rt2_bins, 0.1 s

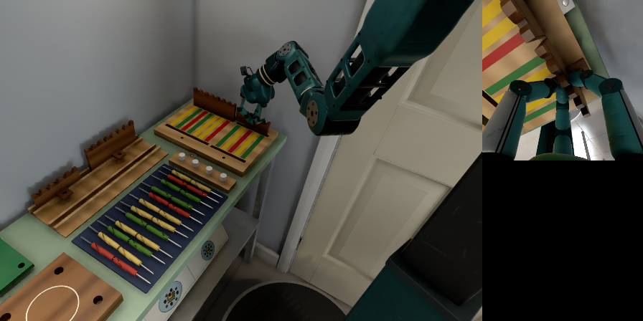R 501 -130 64, 12 -5 -99, -62 -78 -4, 3, tips 0 -6 150, 15 9 152, -6 3 150. Base. Camera -108 453 653, 54 -50 -67, -60 -79 10

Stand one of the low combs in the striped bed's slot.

0 128 128 128 128 128 128 222 128 128 128 128 128 128 128 128 128 128 128 128
